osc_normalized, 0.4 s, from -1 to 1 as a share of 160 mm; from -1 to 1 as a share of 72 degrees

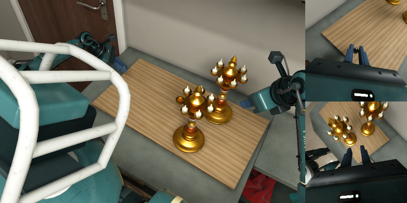R 489 -244 344, 26 46 -85, 87 -50 0, 26. L 620 304 81, 36 -61 -70, -86 -50 0, 16. Base. Camera -52 -268 927, 53 33 -78, 53 -85 0

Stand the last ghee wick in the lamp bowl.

[0.000, 0.000, 0.000, 0.000, 0.000, 0.000, 0.53, -0.164, -0.397, 0.328, 0.002, -0.002, -0.005, 0.87, 0.000, 0.000, 0.000]
